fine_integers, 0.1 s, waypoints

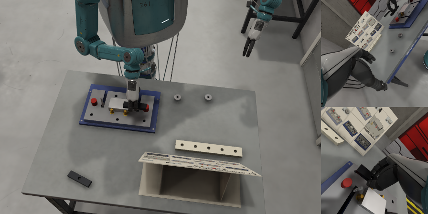R 380 -217 127, 1 0 -100, 85 -53 1, 23, tips 15 27 124, 21 65 126, 4 66 125. L 374 369 234, 1 1 -100, -63 77 0, 83, tips 15 2 125, 21 -95 126, 4 -96 125. Base. Camera 1033 -456 1180, -47 27 -84, 44 90 4
38030,-21728,12661,27423,15191,109,2301,1531,2728,12434,2078,6498,12555,394,6559,12540,37393,36929,23387,-10535,29494,85,8272,1471,208,12452,2132,-9549,12563,397,-9580,12524,0,0,0

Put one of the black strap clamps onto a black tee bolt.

36440,-20394,12452,27491,15122,26,806,1640,4266,11956,2094,5472,12255,417,6020,12347,37424,36916,23307,-10535,29493,84,8235,1478,206,12456,2129,-9554,12564,399,-9563,12524,2,0,3
